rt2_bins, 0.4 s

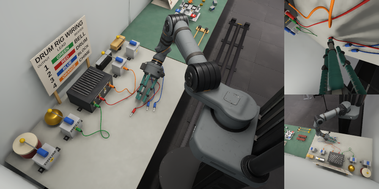R 467 -60 57, 0 83 -56, 0 -56 -83, 34. Base. Camera 223 520 980, 22 -53 -82, -89 -46 7

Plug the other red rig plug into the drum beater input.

0 128 131 127 128 128 128 188 128 128 128
